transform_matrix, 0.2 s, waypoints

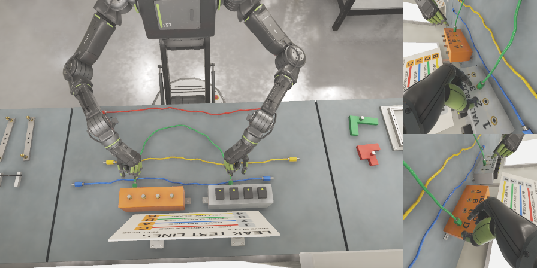R 651 -203 103, 65 -18 -74, 17 98 -9, 17, tips 15 24 124, 15 70 126, 7 43 72, -10 41 65, -22 40 58. L 656 195 103, 65 14 -75, -12 99 8, 17, tips 15 -24 124, 15 -69 126, 7 -43 71, -10 -40 65, -21 -39 59. Base. Camera 937 59 1140, -39 1 -92, 4 100 -1
right matrix: -0.746 0.167 0.645 0.651 0.069 0.982 -0.175 -0.203 -0.663 -0.086 -0.744 0.103; gripper: 0.017; thumb: 0.015 0.024 0.124; index: 0.015 0.070 0.126; middle: 0.007 0.043 0.072; ring: -0.010 0.041 0.065; little: -0.022 0.040 0.058
left matrix: -0.750 -0.124 0.650 0.656 -0.040 0.989 0.143 0.195 -0.661 0.081 -0.746 0.103; gripper: 0.017; thumb: 0.015 -0.024 0.124; index: 0.015 -0.069 0.126; middle: 0.007 -0.043 0.071; ring: -0.010 -0.040 0.065; little: -0.021 -0.039 0.059
base: 0.000 0.000 0.000

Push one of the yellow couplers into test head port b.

right matrix: -0.689 0.447 0.571 0.626 0.278 0.890 -0.361 -0.223 -0.670 -0.090 -0.737 0.123; thumb: 0.015 0.025 0.124; middle: 0.007 0.043 0.074; ring: -0.010 0.040 0.066; little: -0.021 0.039 0.060
left matrix: -0.703 -0.404 0.585 0.633 -0.251 0.911 0.327 0.245 -0.665 0.083 -0.742 0.123; gripper: 0.018; thumb: 0.016 -0.024 0.124; middle: 0.007 -0.043 0.074; ring: -0.010 -0.040 0.066
base: 0.000 0.000 -0.001
